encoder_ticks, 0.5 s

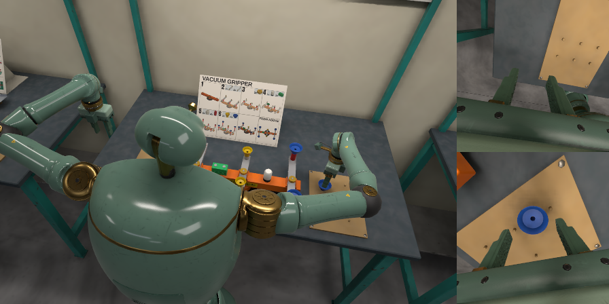R joints 78 71 -79 81 -125 99 89, 470 -508 81, 0 1 -100, 94 -34 -1, 70. L joints 128 79 -109 115 142 -121 76, 391 402 242, 0 0 -100, -1 -100 0, 45. Torso joints 338. Base. Camera -354 -215 1019, 68 11 -72, 19 -98 3
2934,2859,1149,2971,627,3174,3061,70,3507,2950,807,3353,3662,666,2915,45,338,0,0,2048

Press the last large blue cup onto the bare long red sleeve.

2908,2852,1151,2963,634,3139,3076,70,3507,2949,807,3352,3662,667,2916,45,338,0,0,2048
